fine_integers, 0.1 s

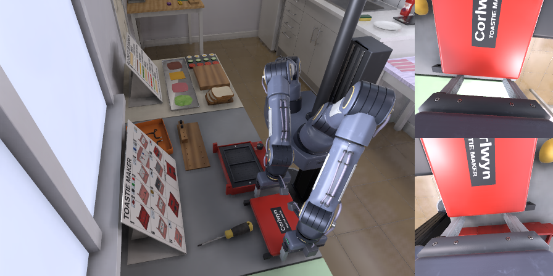R 317 318 844, 0 -3 -100, 100 1 0, 90. L 315 556 849, 0 3 -100, -100 -1 0, 90. Base. Camera 662 840 1691, -14 -71 -69, -98 20 -1
31745,31817,84372,21995,22130,-313,9018,31456,55642,84905,-22140,22001,304,9042,0,0,0

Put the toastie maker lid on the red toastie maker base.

31625,32926,85336,22205,22221,38,9008,31553,54438,85328,-22238,22177,3,9032,-8,-10,-4
